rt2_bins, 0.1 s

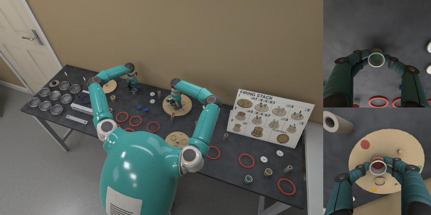R 559 4 48, 2 1 -100, 50 86 2, 29, tips 0 -23 145, 12 23 147, -12 23 146. L 613 371 32, 0 1 -100, 0 -100 -1, 29, tips 0 23 145, 12 -23 147, -12 -22 147. Base. Camera -323 -292 1200, 57 26 -78, 37 -93 -5

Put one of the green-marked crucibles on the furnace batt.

0 128 128 128 128 128 128 178 128 125 128 128 129 128 128 130 128 128 128 128 128 128 128 228 128 127 127 128 128 128 128 130 127 128 128 128
